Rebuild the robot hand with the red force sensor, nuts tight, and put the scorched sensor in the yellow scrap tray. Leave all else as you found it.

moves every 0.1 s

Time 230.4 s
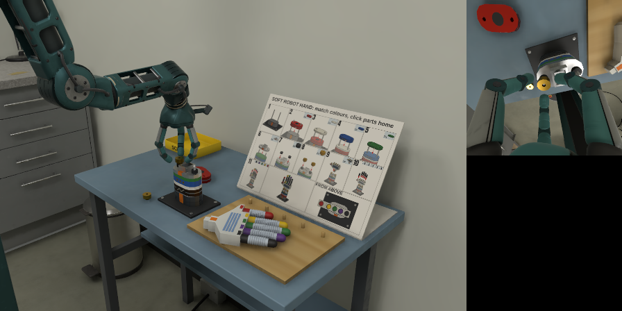C522 R461611530499600500499499400041t500471653i525514653m475514653e416546464

R500501501501530499500t500509500i493496500m507496500
R500500501500512499500t500505500i497498500m503498500
Rt500507497i491495496m509495496
Rt500503500i498499500m502499500
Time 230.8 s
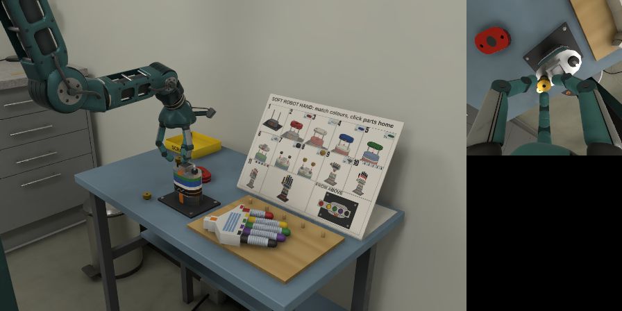C522 R461611530499600501463500407028t500478652i520511652m481511652e413547463

Rt500504500i497498500m503498500
R500500500m497502501
Rt500499500i497498500
Rt500506498i493496497m507496497
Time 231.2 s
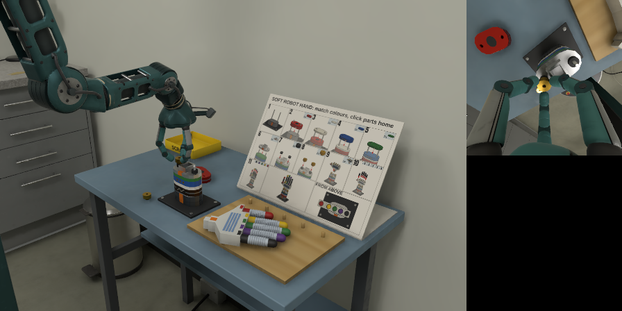C522 R461611530500600500464500407024t500480652i516509652m481511652e413547463

Rt500510495i489494494m513492494
hold
Rt500510496i489493494m512493495
Rt500512494i486492492m514492493
Rt500514493i484490490m517491491
hold
hold
Ri484491491
hold
R500501499
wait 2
R500501499500480500500t500517491i481488488m520489488
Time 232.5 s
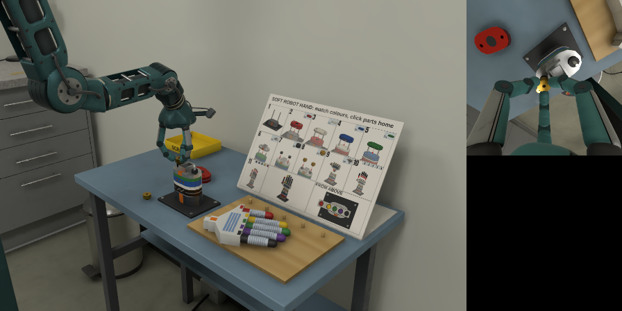C522 R461611530500600501464500407018t500483652i515508651m484509651e413547463

R500501499499460500500t500520489i478486485m523487485
R500501499500448500500i478486485m523487485
R500501499500444500500i479486485
R500501500500442501500i479487486
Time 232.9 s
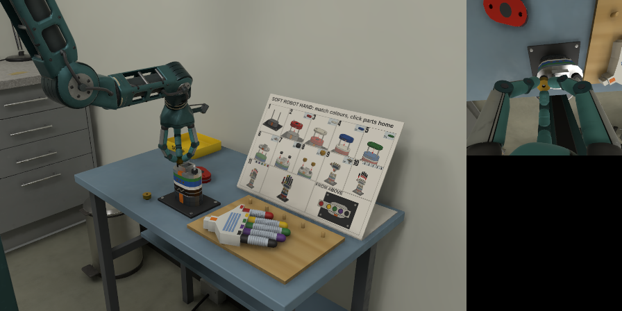C522 R461611530500600500528500404017t500482652i514508651m485508650e419545467

R500501500500441501500i479486486
R500501499500441501500i479486486
R500501499500441501500i479486486
R500501500499442501500i479486486
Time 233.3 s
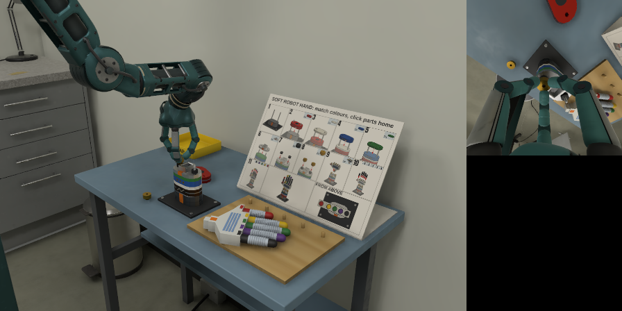C522 R461611530500600501585500447017t500482652i514508651m485508650e431538477

R500501499499442500500i479486486m522487486
R500501499499442500500i479486486
R499501499499441500500i480486486
R499501499499441500500i479486486
